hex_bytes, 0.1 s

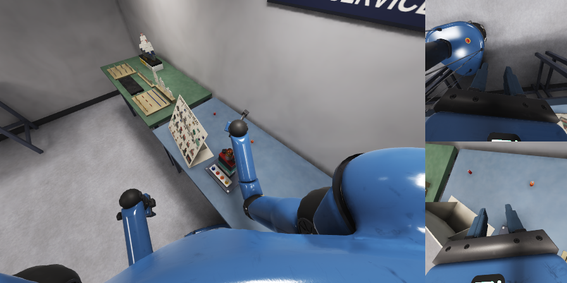R 116 603 530, 5 76 64, 94 18 -30, 41. L -312 795 150, 1 100 1, -37 0 93, 36. Base. Camera 1646, 0 80 60, 100 0 0

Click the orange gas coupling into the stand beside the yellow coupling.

8668E490A7AD8127EF9158008008008008008009CB800800800
